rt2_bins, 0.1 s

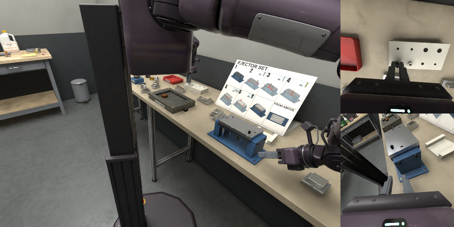R 409 -165 67, -39 72 -57, 92 28 -28, 26. L 331 664 60, 0 0 -100, 48 -88 0, 10. Base. Camera -7 -592 510, 13 86 -49, 99 -15 1

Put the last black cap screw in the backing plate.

0 128 128 128 128 128 128 195 128 128 128 128 128 128 255 128 128 128
